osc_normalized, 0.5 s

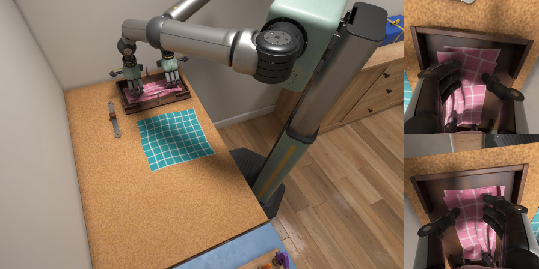R 555 6 49, -3 -2 -100, -78 63 1, 43, tips 0 -31 145, 23 30 146, 0 29 146, -23 29 147. L 671 149 47, 0 2 -100, 81 -59 -1, 37, tips 0 28 145, 23 -27 147, 0 -27 147, -23 -27 146. Base. Camera 12 799 903, 23 -54 -81, -88 -47 7

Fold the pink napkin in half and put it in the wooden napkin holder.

[0.000, 0.005, -0.095, 0.010, 0.002, 0.001, 0.32, 0.000, 0.000, 0.000, 0.000, 0.000, 0.000, 0.000, 0.000, 0.000, 0.000, 0.000, 0.000, 0.000, 0.002, -0.089, 0.000, 0.000, 0.000, 0.37, 0.000, 0.000, 0.000, 0.000, 0.000, 0.000, 0.000, 0.000, 0.000, 0.000, 0.000, 0.000, 0.000, 0.000, 0.000]
